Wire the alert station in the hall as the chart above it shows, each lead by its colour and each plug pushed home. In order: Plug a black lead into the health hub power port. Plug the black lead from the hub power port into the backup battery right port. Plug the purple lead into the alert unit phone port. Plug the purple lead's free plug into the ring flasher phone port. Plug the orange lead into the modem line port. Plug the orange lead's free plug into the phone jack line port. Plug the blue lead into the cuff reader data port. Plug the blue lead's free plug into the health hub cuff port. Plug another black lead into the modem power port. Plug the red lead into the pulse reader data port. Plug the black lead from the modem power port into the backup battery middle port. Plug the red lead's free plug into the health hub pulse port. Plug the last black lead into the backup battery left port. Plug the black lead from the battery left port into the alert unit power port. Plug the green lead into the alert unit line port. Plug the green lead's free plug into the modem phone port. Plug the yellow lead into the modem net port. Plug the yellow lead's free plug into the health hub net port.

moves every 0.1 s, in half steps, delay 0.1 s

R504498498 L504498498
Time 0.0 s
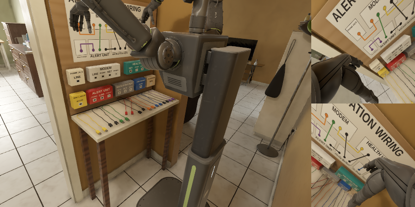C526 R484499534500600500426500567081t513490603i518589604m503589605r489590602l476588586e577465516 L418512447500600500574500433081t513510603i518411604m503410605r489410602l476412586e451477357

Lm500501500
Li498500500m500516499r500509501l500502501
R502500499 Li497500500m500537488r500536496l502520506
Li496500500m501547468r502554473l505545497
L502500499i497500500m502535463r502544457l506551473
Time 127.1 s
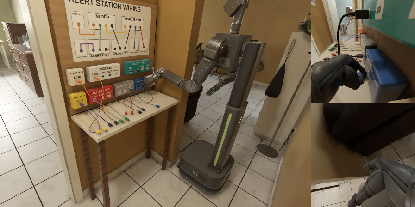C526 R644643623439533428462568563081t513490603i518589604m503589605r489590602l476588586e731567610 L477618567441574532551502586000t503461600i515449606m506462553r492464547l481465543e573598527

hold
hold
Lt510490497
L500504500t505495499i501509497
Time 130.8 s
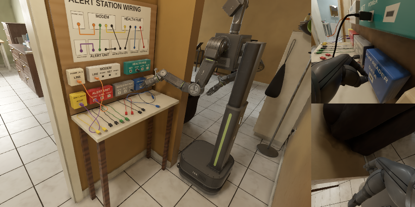C526 R644643623439533428462568563081t513490603i518589604m503589605r489590602l476588586e731567610 L479616566444568548569505573000t512465603i515457605m506463559r492466553l483467548e577599515

L543462493510532564500i498485501r500500502l500500501
L553476482503540563500t500508501m500500501l500500501
L556488474491546557500e562490420
L553494473481548549500e548484424
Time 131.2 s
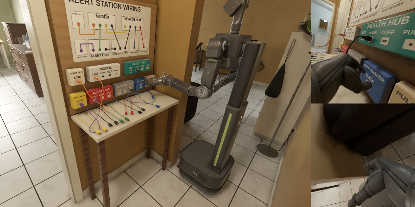C526 R644643623439533428462568563081t513490603i518589604m503589605r489590602l476588586e731567610 L486609564434542562575531559016t513481605i513441605m505463562r492466555l482467550e588600505

L549498477469548541500e527478426
L542498482455546536500
L535498490445544534500
L529498495439544535500
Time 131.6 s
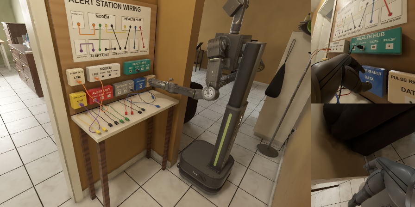C526 R644643623439533428462568563081t513490603i518589604m503589605r489590602l476588586e731567610 L495608561443542571576560526017t513481605i513441606m505463562r492466555l482467550e594596491

L524500500437544534500
L521500503436542532500
L516500506435544526500
L513500505434544520500e506506508
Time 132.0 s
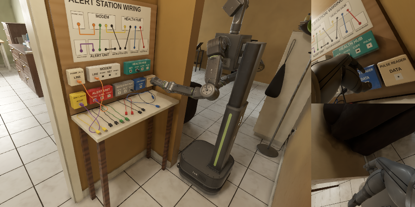C526 R644643623439533428462568563081t513490603i518589604m503589605r489590602l476588586e731567610 L499609561451559565562575479017t513481605i513441606m505463562r492466555l482467550e587588477

L512500501432542510500e507518525
L508506494429536500500e491514524
L510528484427524490500
L516554477427512481500
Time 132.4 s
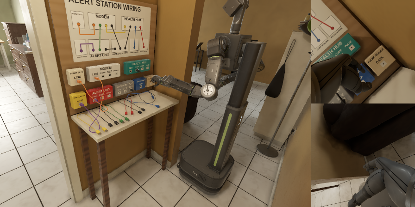C526 R644643623439533428462568563081t513490603i518589604m503589605r489590602l476588586e731567610 L502610561462581545548559435017t513481605i513440606m505463562r492466555l482467550e587590479

L520570473432502477500
L524572471438496476500
L524562476447494481500
L522550476457494485500
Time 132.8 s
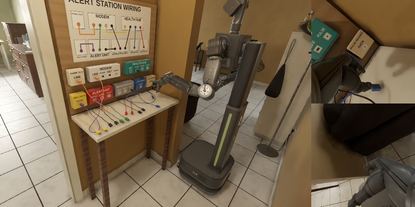C526 R644643623439533428462568563081t513490603i518589604m503589605r489590602l476588586e731567610 L506623555476597508552520417017t513481605i513440606m505463562r492466555l482467550e583591483

L515532484471494489500
L509516491
hold
hold
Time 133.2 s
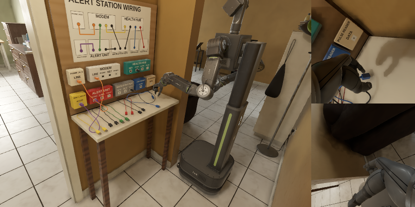C526 R644643623439533428462568563081t513490603i518589604m503589605r489590602l476588586e731567610 L509629552482598492556503417017t513481605i513440606m505463562r492466555l482467550e582592485

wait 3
L501500502
hold
hold
L500500500
hold
hold
L488508508498502501500
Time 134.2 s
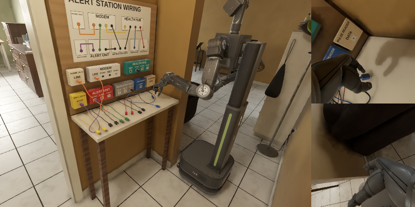C526 R644643623439533428462568563081t513490603i518589604m503589605r489590602l476588586e731567610 L509629552482598492555503417017t513481605i513440606m505463562r492466555l482467550e582593485

L478516515496504502500
L474522519496504502500
L475520518496504502500
L477520508
